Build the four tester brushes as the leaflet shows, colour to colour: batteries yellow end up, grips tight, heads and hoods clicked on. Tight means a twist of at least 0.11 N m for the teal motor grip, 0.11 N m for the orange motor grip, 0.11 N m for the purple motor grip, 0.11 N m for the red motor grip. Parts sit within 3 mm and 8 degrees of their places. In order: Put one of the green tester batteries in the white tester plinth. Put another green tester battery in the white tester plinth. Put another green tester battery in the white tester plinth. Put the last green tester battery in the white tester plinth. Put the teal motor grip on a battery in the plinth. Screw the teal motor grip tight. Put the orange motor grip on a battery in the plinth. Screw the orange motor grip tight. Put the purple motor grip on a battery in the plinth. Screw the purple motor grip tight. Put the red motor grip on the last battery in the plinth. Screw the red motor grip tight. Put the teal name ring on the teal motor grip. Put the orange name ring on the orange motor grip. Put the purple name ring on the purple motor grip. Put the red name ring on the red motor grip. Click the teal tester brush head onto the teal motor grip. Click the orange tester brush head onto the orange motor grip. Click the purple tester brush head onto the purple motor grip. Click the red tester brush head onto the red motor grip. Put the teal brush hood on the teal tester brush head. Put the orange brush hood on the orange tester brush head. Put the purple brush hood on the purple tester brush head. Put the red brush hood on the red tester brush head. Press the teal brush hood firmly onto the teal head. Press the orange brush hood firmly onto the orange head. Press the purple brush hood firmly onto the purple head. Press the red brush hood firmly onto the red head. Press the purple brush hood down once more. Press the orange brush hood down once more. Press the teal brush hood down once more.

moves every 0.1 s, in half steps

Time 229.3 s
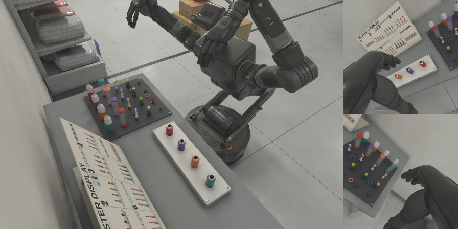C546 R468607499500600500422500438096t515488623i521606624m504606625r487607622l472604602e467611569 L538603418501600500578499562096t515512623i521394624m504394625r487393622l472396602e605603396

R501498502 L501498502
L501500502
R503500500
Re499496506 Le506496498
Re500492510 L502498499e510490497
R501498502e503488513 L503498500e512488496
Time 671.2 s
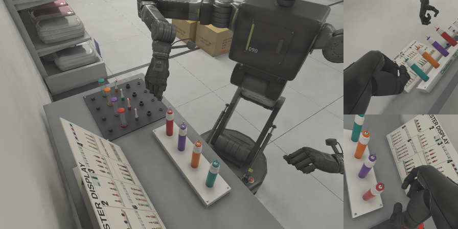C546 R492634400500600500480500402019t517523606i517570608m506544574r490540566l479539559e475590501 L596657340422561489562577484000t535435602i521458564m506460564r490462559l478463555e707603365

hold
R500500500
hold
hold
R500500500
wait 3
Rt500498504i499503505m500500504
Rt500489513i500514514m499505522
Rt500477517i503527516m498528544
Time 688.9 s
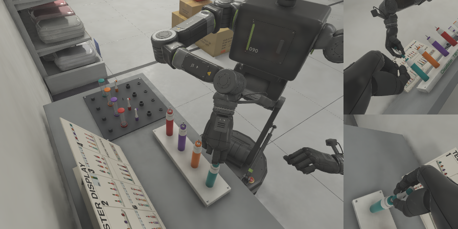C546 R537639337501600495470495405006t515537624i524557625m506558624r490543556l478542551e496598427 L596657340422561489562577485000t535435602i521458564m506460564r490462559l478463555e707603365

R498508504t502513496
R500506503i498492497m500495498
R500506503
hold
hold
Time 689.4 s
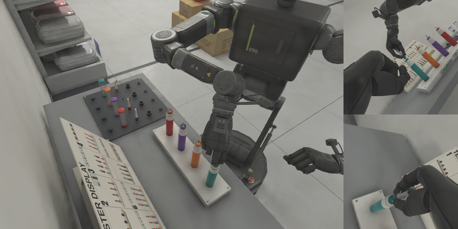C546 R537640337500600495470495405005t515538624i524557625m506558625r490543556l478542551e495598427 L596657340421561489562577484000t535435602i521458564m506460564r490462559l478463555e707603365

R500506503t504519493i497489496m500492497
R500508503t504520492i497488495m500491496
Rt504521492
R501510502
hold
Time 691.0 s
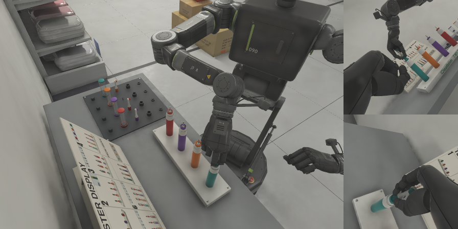C546 R537641337500600495470495405003t514539624i525555625m506558625r490543556l478542551e496599427 L596657340421561489562577484000t535435602i521458564m506460564r490462559l478463555e707603365

hold
Rt506523490i496488494m500490495
R501506502t505519492i496489495m500491496
R501504502t505517494i496491496m500492497
R501502502t505515494m500493497
R501498502t504514495i498491496m500494497
R501496502t504513496i499491497
Rm500494498
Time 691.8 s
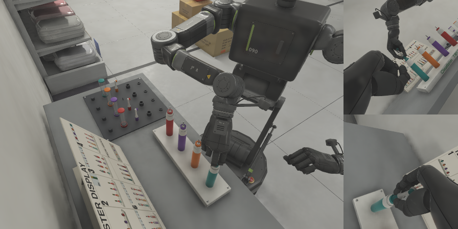C546 R537641337500600495470496405005t515538624i524556625m506558625r490543556l478542551e496599427 L596657340422561489562577485000t535435602i521458564m506460564r490462559l478463555e707603365

R501496502t504512496i498492497
R501496502
hold
hold
R501494502i498493497m500495497
R500494503t504512496
R498492501
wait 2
Rt503509497i499495498m500496498
Rt501503499i500498499m500499499
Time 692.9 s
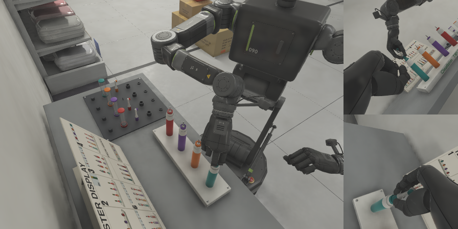C546 R537641337501600495470496405006t515537624i523557625m506558625r490543556l478542551e496599427 L596657340422561489562577485000t535435602i521458564m506460564r490462559l478463555e707603365

Rt500499500i500501500m500501500
Rt500499500i500501500m500502500
Rt500499500i500502500m500502500
Rt500499500i500502500m500502500
Rt500494500i500506500m500505500r500499501l500499501
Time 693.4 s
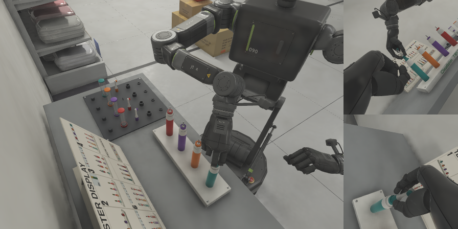C546 R537640337501600495470495405012t515534625i524560625m506562625r490543556l478541551e496598427 L596657340422561489562577485000t535435602i521458564m506460564r490462559l478463555e707603365

Rt500489499i500509500m500508500r500499502
Rt500492499m500506500r500498506l500499504
Rt500496500r500499504
Rr500497504l501499506
Rr500498503
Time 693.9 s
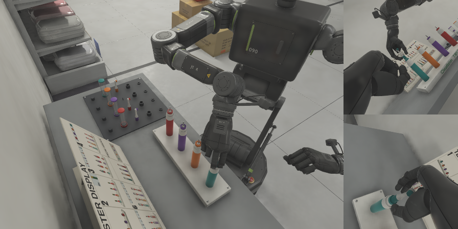C546 R537640337501600495470496405029t514525624i524568625m506568625r490539562l478539557e496598427 L596657340422561489562577485000t535435602i521458564m506460564r490462559l478463555e707603365

R500498503r500499503l501499504
Rl500500502
Rr500500502l500500501
R500496503r500501501
R500488503m500500501r500501501
R500478503r500501501
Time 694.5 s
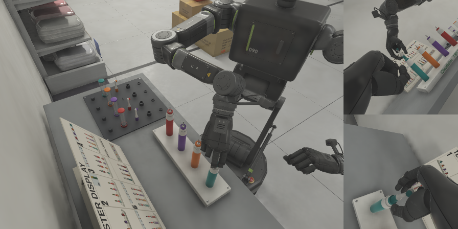C546 R537639337501600495470496405029t514525624i524568625m506569625r490540565l478539559e496598427 L596657340422561489562577485000t535435602i521458564m506460564r490462559l478463555e707603365

R500468503
R500460503
R497448503
R497442505
R495434509e498460501
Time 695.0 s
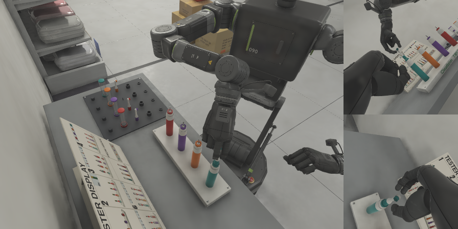C546 R536627337501600495470496405028t514525624i524568625m506568626r490540566l479539559e495593426 L596657340422561489562577485000t535435602i521458564m506460564r490462559l478463555e707603365

R488432520
R470452545
R451484573
R439500586
R436506586502500499500e446506585
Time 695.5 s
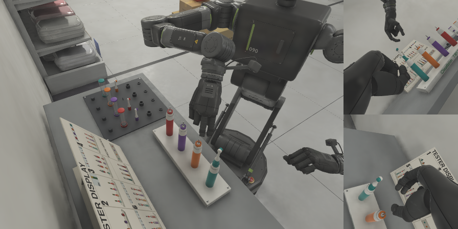C546 R526620352501600495470495405028t514525624i524568625m506568626r490540566l479539559e486589438 L596657340422561489562577484000t535435602i521458564m506460564r490462559l478463555e707603365

R436510586
R436512583
R435514582503500500500
R432514581
R434516580
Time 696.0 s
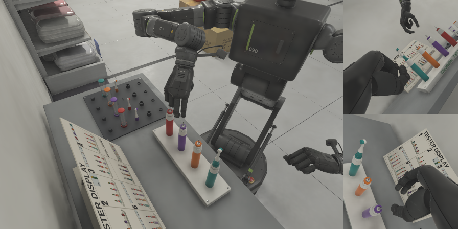C546 R508624373501600496470496405028t514525624i524568625m506568626r490540566l479539559e475592463 L596657340421561489562577484000t535435602i521458564m506460564r490462559l478463555e707603365

R436516580503500500500e484502604
R438518582
R438516582
R436516583
R435516584
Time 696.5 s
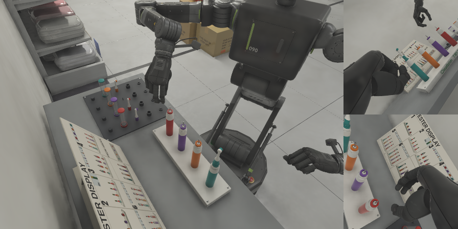C546 R492628395500600497470497405028t514525624i524568625m506568626r490540566l479539559e473593491 L596657340421561489562577484000t535435602i521458564m506460564r490462559l478463555e706603365

R435514582503500500500
R431512580
R431514580
R432516581502500499500
R433516583
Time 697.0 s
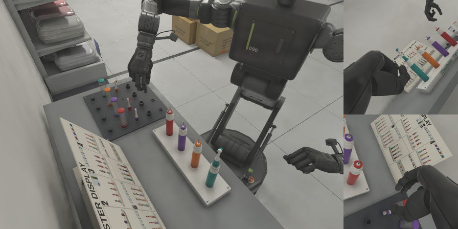C546 R474632416500600498470499405028t514525624i524568625m506568626r490540566l479539559e480591517 L596657340421561489562577484000t535435602i521458564m506460564r490462559l478463555e706603365

R432514581503500500500t501501500
R431512580
R431514577t500501500
R432516578e532492546
R432518578e530496540
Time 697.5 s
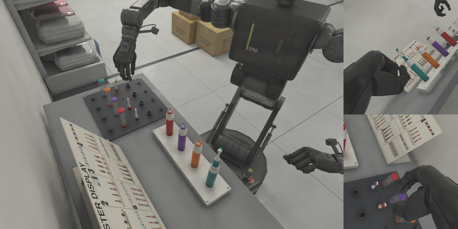C546 R456637437500600499470500405027t515526624i524568625m506568626r490540566l479539559e489587533 L596657341422561489562577484000t535435602i521458564m506460564r490462559l478463555e707603365

R432518578
R434516580
R434520580
R434518577
R437522575
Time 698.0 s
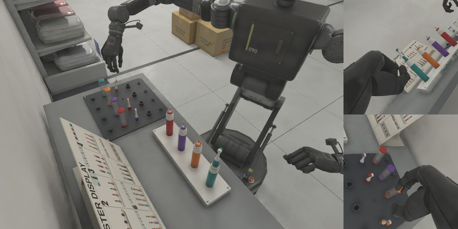C546 R438642458500600499470499405027t515526624i524568625m506568626r490540566l479539559e495585539 L596657341422561489562577484000t535435602i521458564m506460564r490462559l478463555e707603365

R443526567
R453542554
R468556537
R484562518
R495556504
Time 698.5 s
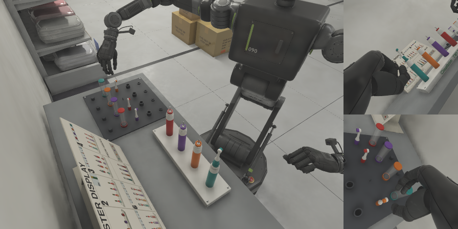C546 R429655469501600499470499405027t515526624i524568625m506568626r490540566l479539559e494586538 L596657341422561489562577484000t535435602i521458564m506460564r490462559l478463555e707603365

R500548497
R502538496
R502528496
R502520496
hold
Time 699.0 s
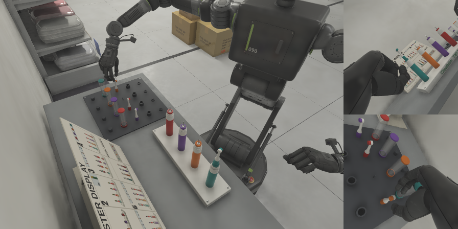C546 R430663468500600499470500405027t515526624i524568625m506568626r490540566l479539559e492587536 L596657341422561489562577484000t535435602i521458564m506460564r490462559l478463555e707603365

R502502499
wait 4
R501498494
hold
R501500494
hold
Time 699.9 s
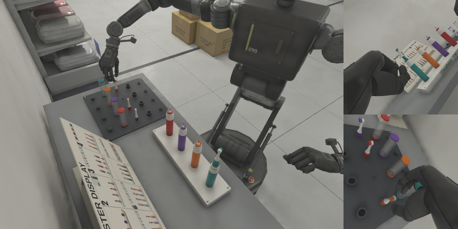C546 R430663468500600499470500405027t515526624i524568625m506568626r490540566l479539559e492587536 L596657341422561489562577484000t535435602i521458564m506460564r490462559l478463555e707603365

hold
R500504500
R500508500
R502514499
R502520499
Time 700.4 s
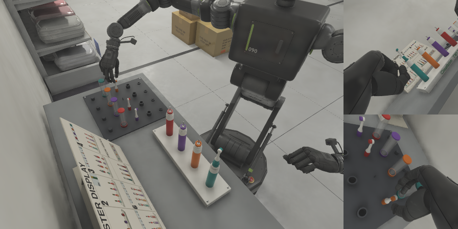C546 R430665468500600499470499405027t515526624i524568625m506568626r490540566l479539559e492588535 L596657341422561489562577484000t535435602i521458564m506460564r490462559l478463555e707603365

R500526500
R500530500
R499532498
R500534497
R499532496
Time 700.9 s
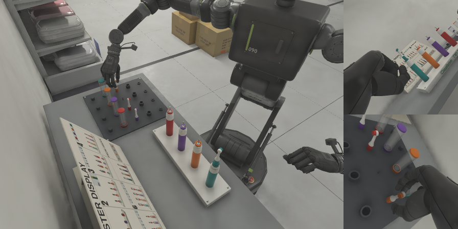C546 R430673468500600499470499405027t515526624i524568625m506568626r490540566l479539559e490589533 L596657341422561489562577484000t535435602i521458564m506460564r490462559l478463555e707603365

R500528497
R500520497
R502518499
R500514500
R499510498
